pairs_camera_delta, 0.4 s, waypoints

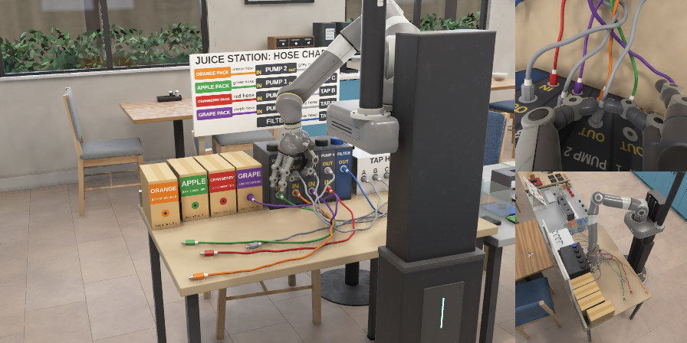R 147 22 1955, 15 92 36, -85 31 -43, 6, tips 0 -16 158, 30 94 176, 0 13 161, -30 94 177. Base. Camera 1508, -2 -96 -29

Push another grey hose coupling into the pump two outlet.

position x=-4 y=-5 z=+9 rotation rx=-0.1 ry=-0.1 rz=+0.1 grip=-6 thumb thumb_x=+0 thumb_y=+17 thumb_z=-11 index index_x=+0 index_y=+0 index_z=+0 middle middle_x=+0 middle_y=-29 middle_z=-21 ring ring_x=+0 ring_y=+0 ring_z=+0 | base forward=+0 left=+0 turn_left=+0.0
